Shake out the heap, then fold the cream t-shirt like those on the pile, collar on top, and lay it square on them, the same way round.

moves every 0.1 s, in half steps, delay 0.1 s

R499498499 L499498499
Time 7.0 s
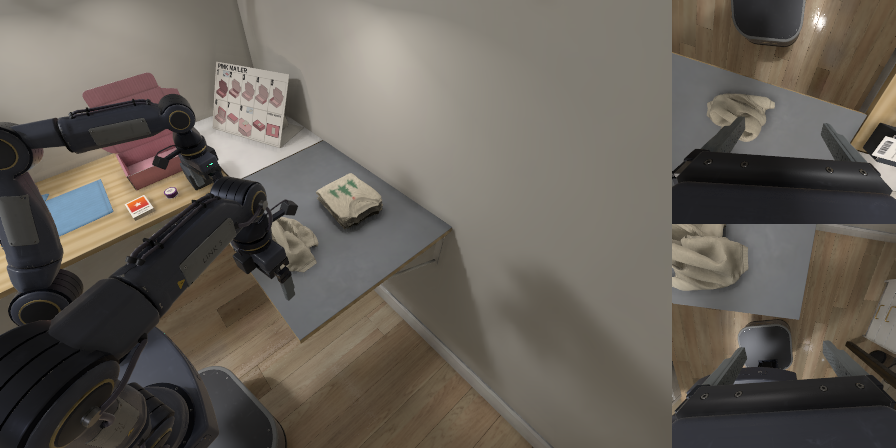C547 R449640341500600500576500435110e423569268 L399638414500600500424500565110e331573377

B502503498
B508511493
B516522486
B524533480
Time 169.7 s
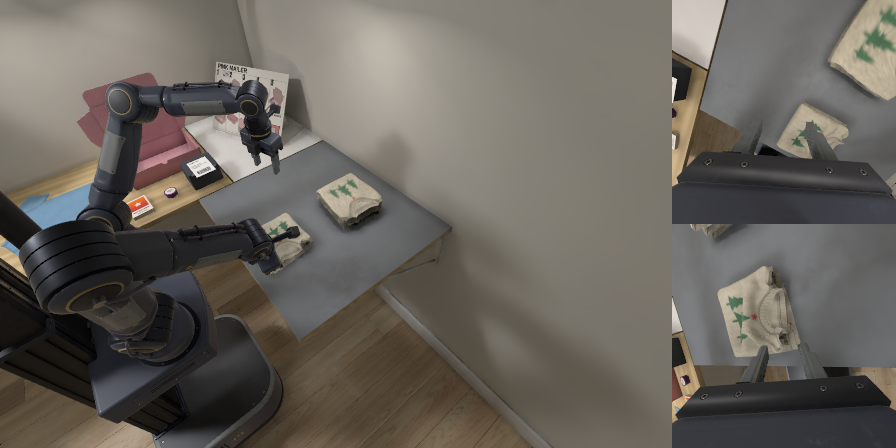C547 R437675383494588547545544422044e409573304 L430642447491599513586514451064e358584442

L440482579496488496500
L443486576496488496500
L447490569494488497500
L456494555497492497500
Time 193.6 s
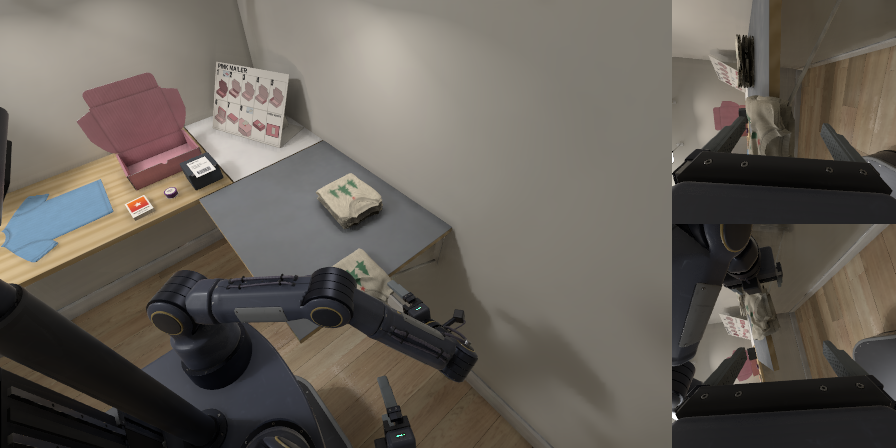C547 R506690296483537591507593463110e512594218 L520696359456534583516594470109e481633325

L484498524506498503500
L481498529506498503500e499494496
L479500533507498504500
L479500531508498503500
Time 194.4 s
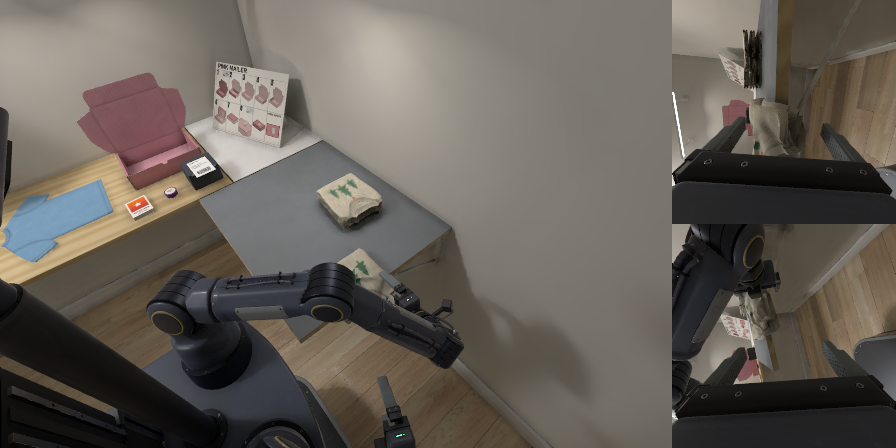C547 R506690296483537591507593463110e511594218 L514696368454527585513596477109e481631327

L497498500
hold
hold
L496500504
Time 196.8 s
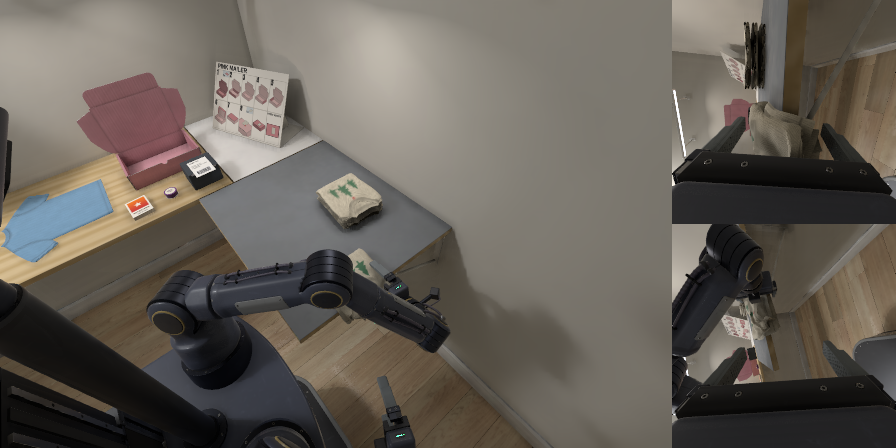C547 R506690296483537591507593463110e511594218 L508696377452525584512597479109e480627332

hold
hold
hold
L499494501500500500497
L500492500500500500490
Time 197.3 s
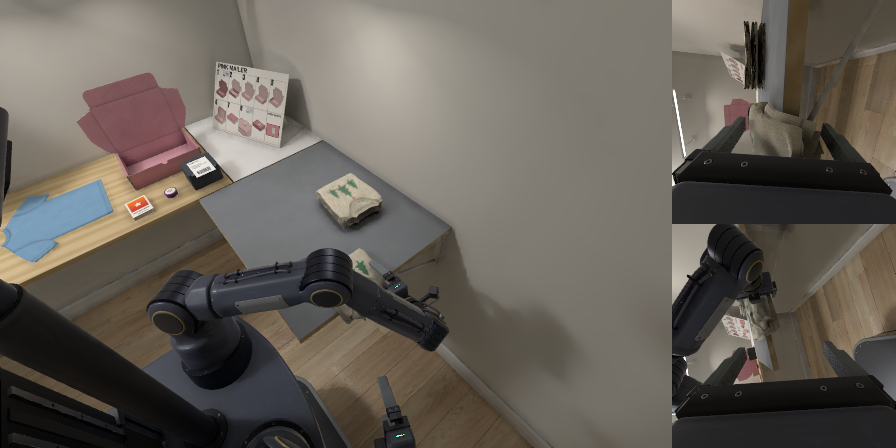C547 R506690296483537591507593463110e511594218 L508696378452525584512597479109e480627332

L502492496
L503494492
L505494487500500500491
L506494486500500500493
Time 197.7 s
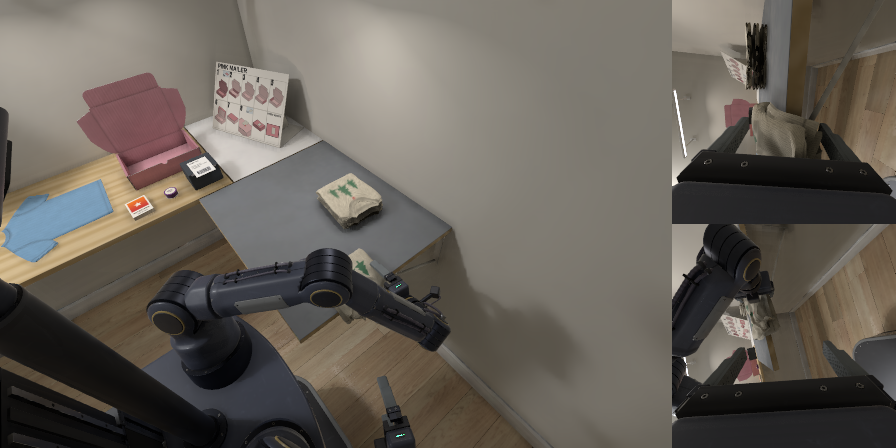C547 R506690296483537591507593463110e511594218 L509695377452525584512597479099e480627332

L506492486
L507492487500500500493
L507492487
L505490487500500500490
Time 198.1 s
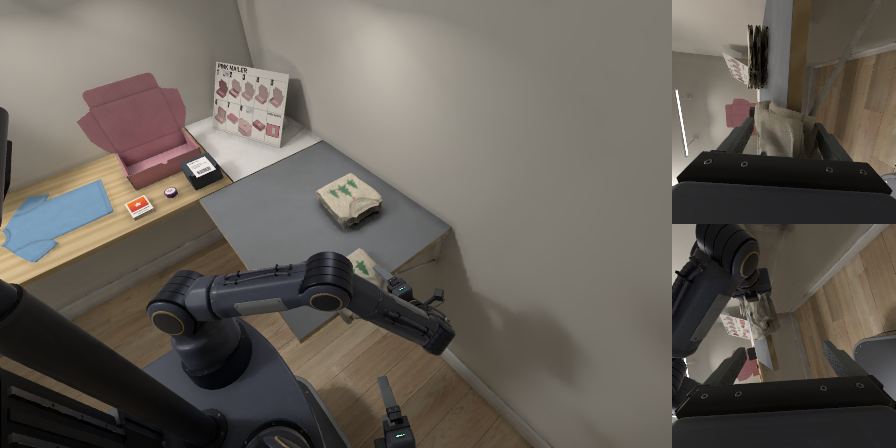C547 R506690296483537591507593463110e511594218 L511694375452524584512597479085e480627330

L505488487
L505486490500500500488
L503486492
L500484494499500499490
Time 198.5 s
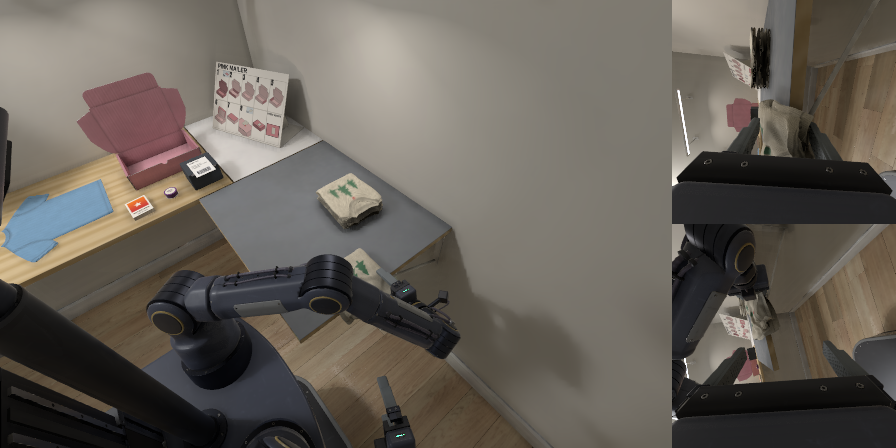C547 R506690296483537591507593463110e511594218 L512692372452524584512597479063e480627329

L499484499496500496500
L499486501494500497495
L499490501494500497500
L497494503
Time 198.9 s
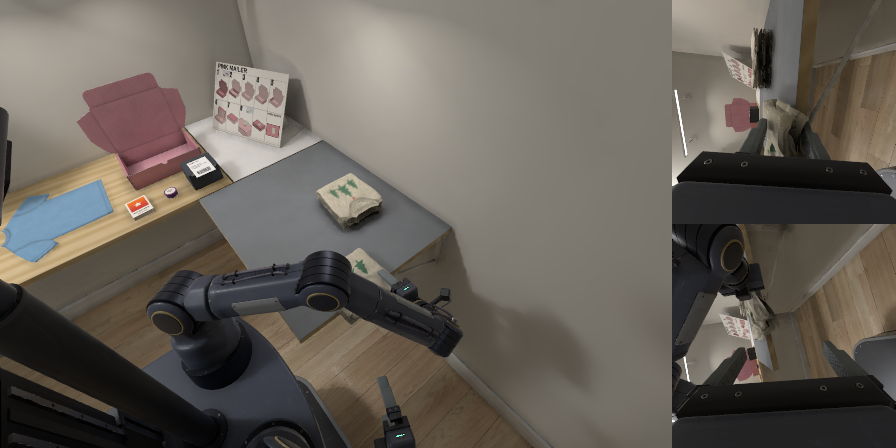C547 R506690296483537591507593463110e511594218 L513689371452527584513596476048e479624329

hold
hold
L497498500
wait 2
L497500500499500499500
hold
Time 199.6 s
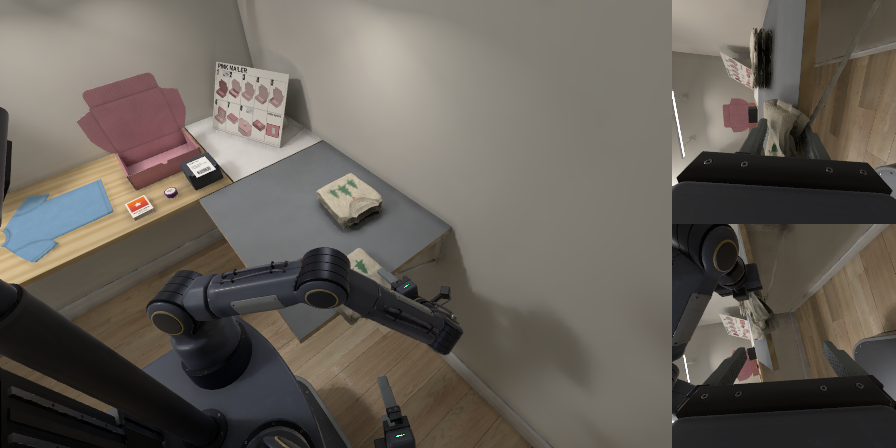C547 R506690296483537591507593463110e511594218 L512688371453529583514596475048e479623330

hold
hold
L499502499500500500491
L499506499500500500481
L499510499
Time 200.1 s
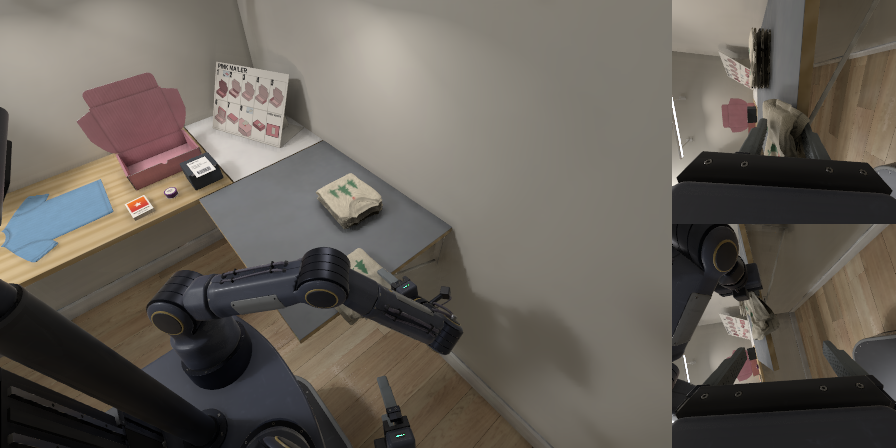C547 R506690296483537591507593463110e511594218 L513689371453529583515596475048e479623330

L499510499500500500472
L499510499
L499510499500500500490
L500510497500500500490
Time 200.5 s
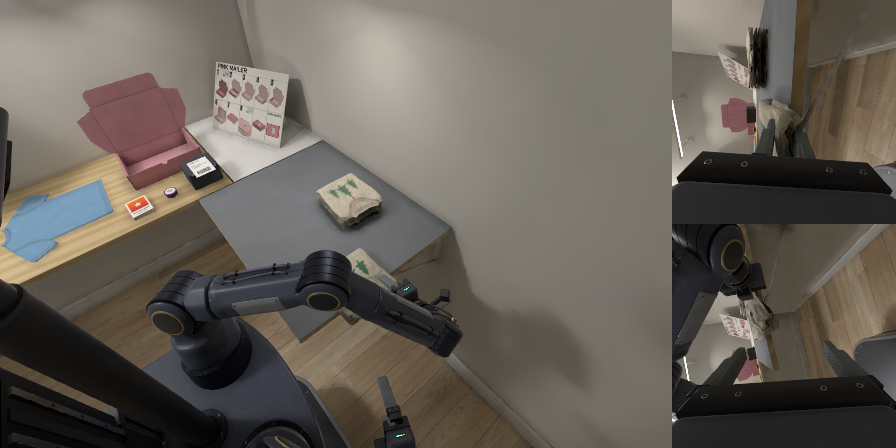C547 R506690296483537591507593463110e511594218 L513691371453529583514596475020e480625329

L500508497500500500490
L499504499
hold
L497500500500500500490
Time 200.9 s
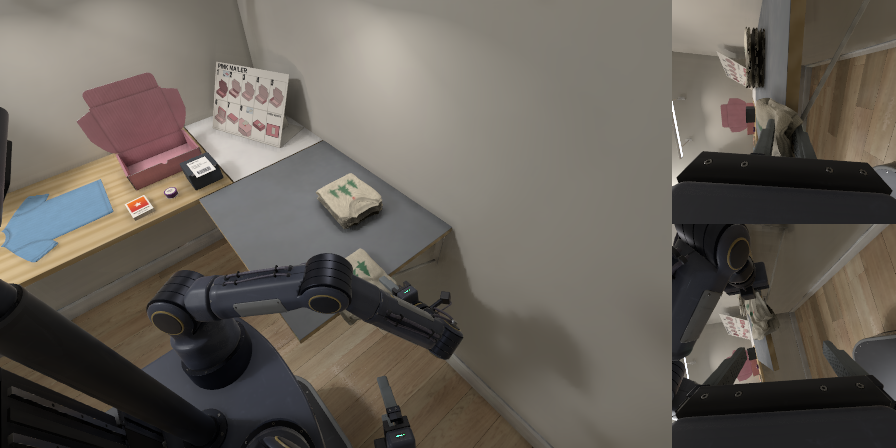C547 R506690296483537591507593463110e511594218 L513693370453529583514596475017e480627329

L497500500500500500494
L499500499499500499494
L500500500499500499494
L499498501500500500493
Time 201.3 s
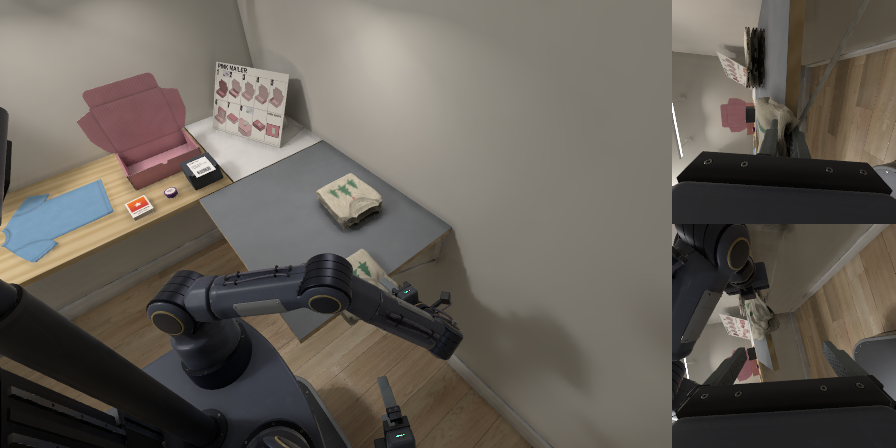C547 R506690296483537591507593463110e511594218 L513693370453529583514596474014e480627329

L496498501500500500494
L497500500499500499495
L497502500499500499495
hold
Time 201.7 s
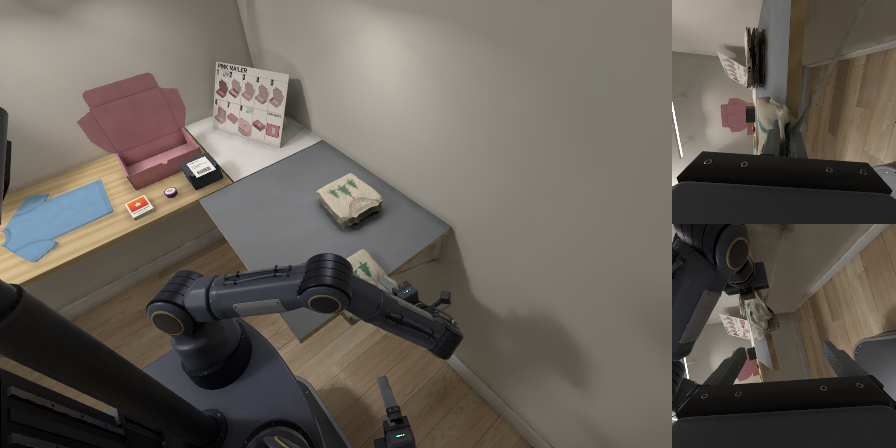C547 R506690296483537591507593463110e511594218 L513693370453529583514596475008e480627329

L497502500
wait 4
R495502510 L497502500496500498500
R491506522503498500500 L497500500493500496500
R489508535506498500500 L497500500489500494500
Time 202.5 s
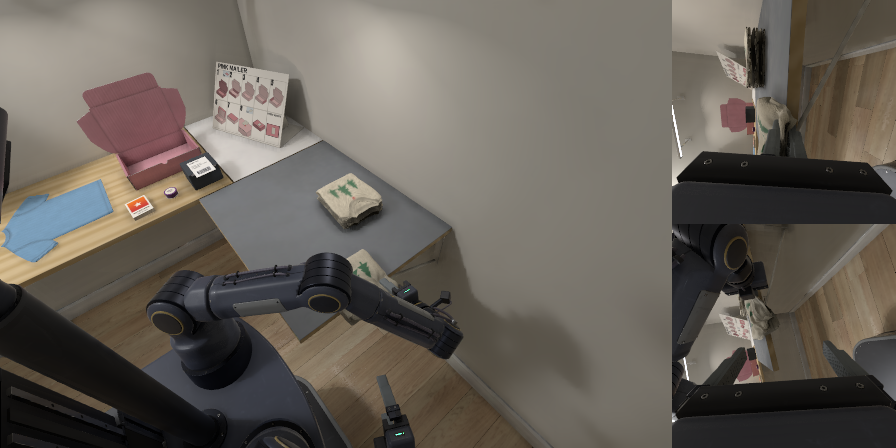C547 R506690297483537591507593463110e512594218 L513693370453530583515595474008e480626329

R488510545507498502500 L497500500487500493500
R485510551507498502500 L497500500486500491500
R484512553507498502500 L497500500483500491500
R484512553 L497500500485500493500
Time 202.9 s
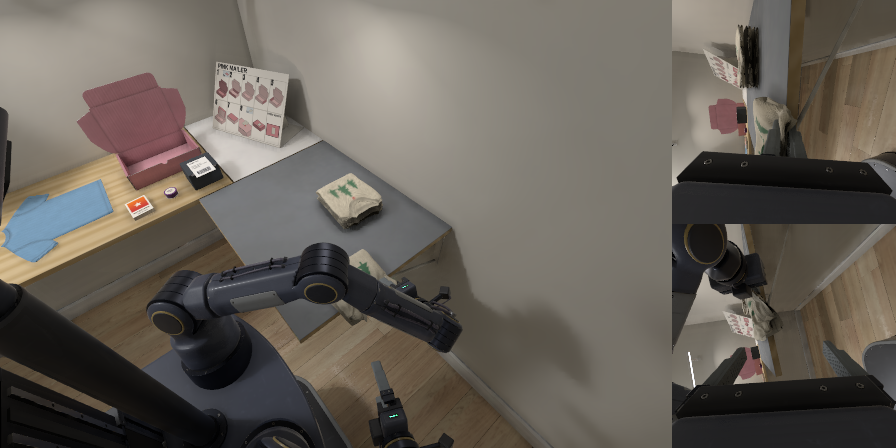C547 R503692307481532593507595468110e519602218 L513692370455539580520592466008e479622331

R483512555506500500500 L497502500485500493500
R484512553506500500500e538564505 L499500499487500493500
R484514556506500500500e539568510 L499500499487500493500
R484512556504498502500e536564518 L497500500487500493500
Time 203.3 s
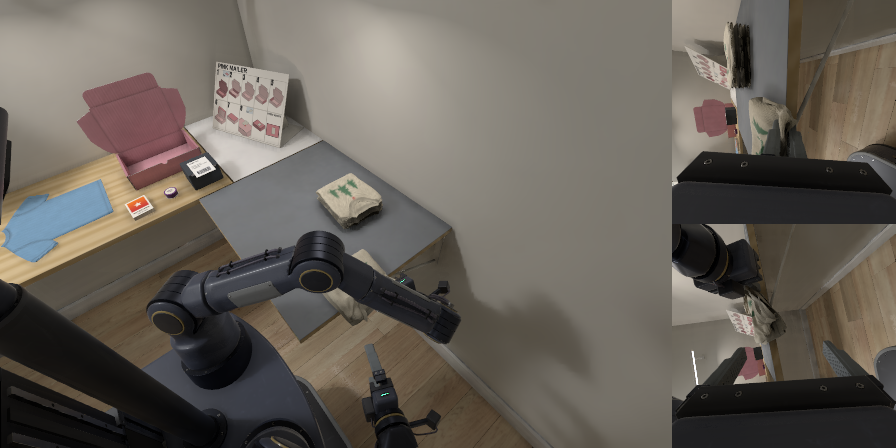C547 R500695318480528594506596472110e528615219 L513692370457548576524588459008e477617335

R484512556504498502500e535560525 L497500500487500493500
R485508551 L497500500487500493500
R483506546503500500500 L499500501489500494500
R488504534503500500500 L499500501490500495500
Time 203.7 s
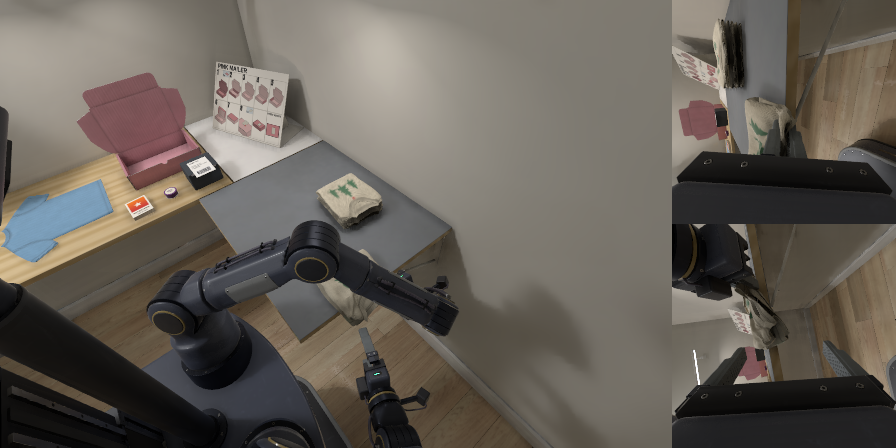C547 R497698330479526594506597475110e535627224 L513692371459555573528583452008e475613337

R492502524503500500500 L497502500
R494500511
L497500500
hold
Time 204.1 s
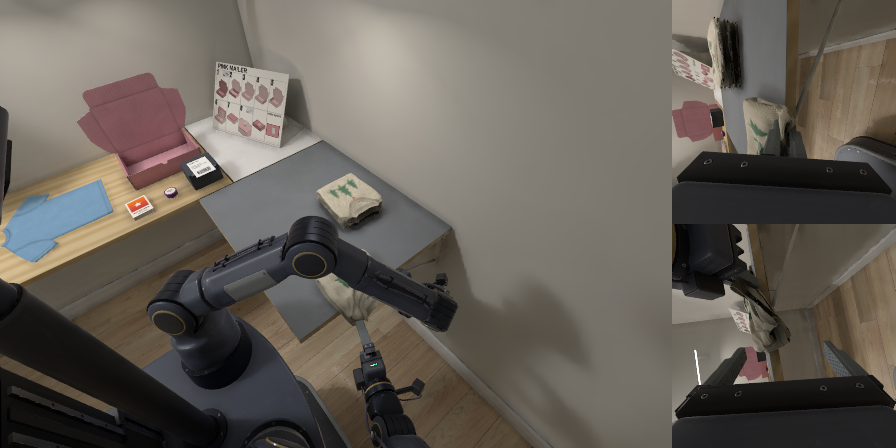C547 R496698334479524595505597477110e538632228 L513692371460558571529582450008e474611339

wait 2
R498498507
R498496513
R497496523
R495496527
